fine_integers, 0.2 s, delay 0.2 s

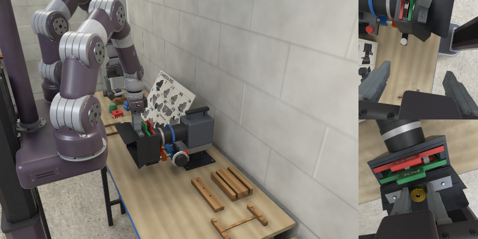R 309 91 243, 0 0 -100, -15 -99 0, 31. L 309 270 314, -1 -37 -93, -100 3 0, 94. Base. Camera -11 -923 823, 40 79 -47, 89 -45 1
30918,9118,24274,31323,-2347,-74,3056,30850,26992,31442,19833,-20346,3795,9358,0,0,0

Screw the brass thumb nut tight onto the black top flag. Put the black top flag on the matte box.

30658,8012,26980,31620,113,-253,3056,30841,27011,31440,19831,-20343,3799,9358,-3,10,2
